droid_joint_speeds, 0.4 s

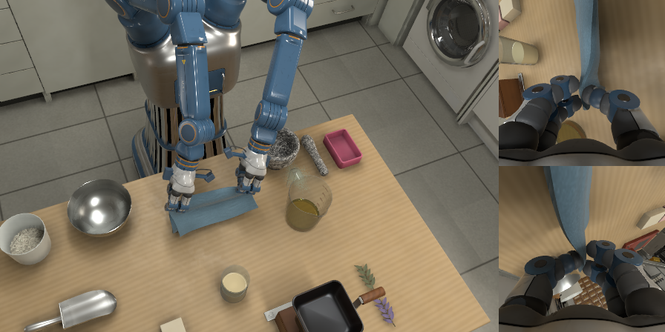R joints -28 63 -44 83 -24 26 37, 637 -246 105, 37 -44 -82, 89 -8 44, 2, tips 0 -12 111, 16 14 115, -15 12 115. L joints -3 64 16 72 -23 25 12, 655 -49 107, 36 -44 -82, -90 8 -44, 1, tips 0 12 111, 14 -12 115, -16 -11 113. Torso joints 256. Camera 1215 -389 1238, -46 28 -84, 40 91 9

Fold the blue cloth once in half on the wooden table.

[-0.31, 0.17, -0.30, 0.56, 0.00, -0.57, 0.35, 0.99, 0.000, 0.000, 0.000, 0.000, 0.000, 0.000, 0.000, 0.000, 0.000, -0.06, -0.15, -0.24, 0.64, -0.06, -0.66, 0.14, 1.00, 0.000, 0.000, 0.000, 0.000, 0.000, 0.000, 0.000, 0.000, 0.000, 0.000]
